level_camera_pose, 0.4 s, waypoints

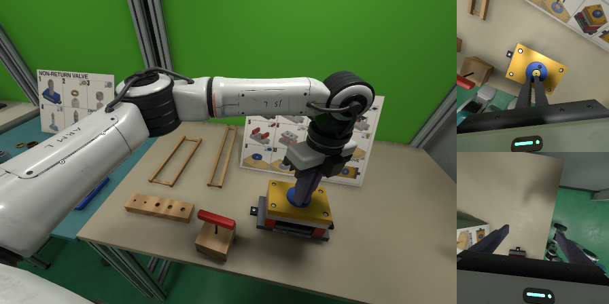R 470 279 168, 0 100 0, -22 0 -98, 128. L 177 376 274, 0 100 0, 93 0 37, 9. Base. Camera 503, 0 64 77, 100 0 0
R617570292500600500478500402128 L544594319500600500593500537009 B500500500

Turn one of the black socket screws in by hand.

L544594318500600500584500445000 B501500500
